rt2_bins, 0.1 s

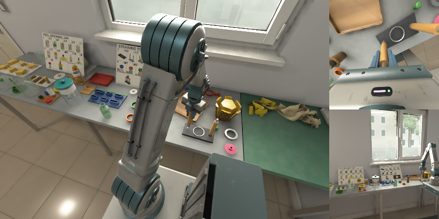R -34 -418 146, 0 1 -100, -91 42 0, 21. Base. Head -72 49. Camera -52 75 733, 21 -63 -75, -95 -32 0

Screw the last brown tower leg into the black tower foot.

0 128 128 123 128 128 128 255 128 128 128 128 128
